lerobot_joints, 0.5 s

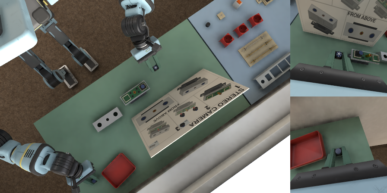R joints 90 21 -54 76 -155 72 46, 740 -174 24, 67 -3 -74, -5 -100 0, 21. L joints 77 77 -44 128 53 -64 -134, 535 359 113, 69 -7 -72, -10 -100 0, 23. Torso joints 330. Base. Camera 650 206 992, -5 4 -100, 65 76 0
{"right_j1.pos": 90.3, "right_j2.pos": 21.2, "right_j3.pos": -54.0, "right_j4.pos": 76.3, "right_j5.pos": -154.7, "right_j6.pos": 72.1, "right_j7.pos": 45.8, "right_grip.pos": 19, "left_j1.pos": 77.3, "left_j2.pos": 77.4, "left_j3.pos": -44.3, "left_j4.pos": 127.6, "left_j5.pos": 53.5, "left_j6.pos": -63.8, "left_j7.pos": -133.9, "left_grip.pos": 21, "t1.pos": 329.9, "forward.pos": 0.0, "left.pos": 0.0, "turn_left.pos": 0.0}

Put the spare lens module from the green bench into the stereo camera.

{"right_j1.pos": 92.0, "right_j2.pos": 23.8, "right_j3.pos": -53.2, "right_j4.pos": 85.3, "right_j5.pos": -146.4, "right_j6.pos": 74.4, "right_j7.pos": 37.3, "right_grip.pos": 0, "left_j1.pos": 77.3, "left_j2.pos": 77.4, "left_j3.pos": -44.3, "left_j4.pos": 127.6, "left_j5.pos": 53.5, "left_j6.pos": -63.8, "left_j7.pos": -133.9, "left_grip.pos": 0, "t1.pos": 329.9, "forward.pos": 0.1, "left.pos": 0.1, "turn_left.pos": 0.0}
